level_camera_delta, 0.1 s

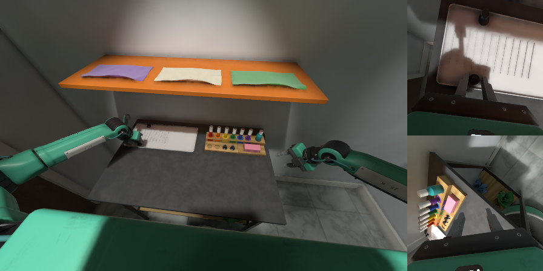R 385 574 345, -31 87 38, 55 50 -68, 50. L -390 640 509, 4 94 34, 99 0 -10, 30. Base. Head 6 49. Camera 669, 0 75 66, 100 0 0

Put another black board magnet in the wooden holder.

R500500500500500500500 L500500500500500500496 B500500500
